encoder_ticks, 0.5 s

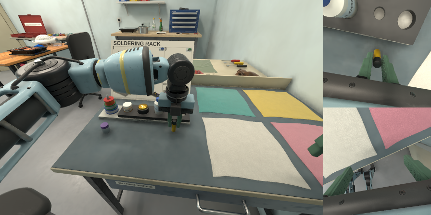R joints 126 53 -64 104 -84 115 -128, 505 -304 925, 0 0 -100, 0 -100 0, 110. L joints 135 24 -92 90 98 -92 78, 558 95 840, 0 0 -100, 22 -97 0, 20. Torso joints 253. Base. Head 20 38. Camera 241 30 1166, 74 27 -61, 34 -94 0
3477,2655,1325,3231,1094,3358,589,110,3584,2324,1002,3066,3162,1006,2938,20,253,0,0,2048,2276,2478

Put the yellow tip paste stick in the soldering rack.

3477,2655,1324,3231,1094,3358,590,110,3584,2324,1002,3065,3163,1005,2937,11,253,0,0,2048,2277,2479
